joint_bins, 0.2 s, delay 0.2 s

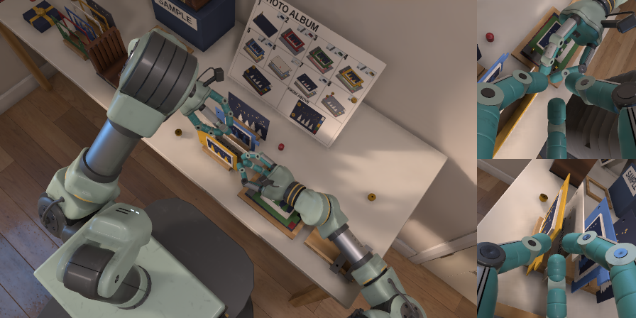R joints 65 38 -82 116 -78 25 -137, 414 71 914, 0 97 -26, 100 0 0, 13, tips 0 -14 147, 12 7 146, -12 7 146. L joints 145 -16 143 127 44 104 140, 408 139 1035, 17 -72 -67, -38 -67 63, 19, tips 0 18 147, 15 -9 147, -15 -9 147. Torso joints 279. Base. Camera 84 -161 1802, 33 26 -91, 65 -76 2

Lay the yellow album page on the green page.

129 125 126 127 125 126 132 23 128 128 128 128 128 128 128 128 128 128 128 128 128 128 128 128 35 128 128 128 128 128 128 128 128 128 128 128 128 128
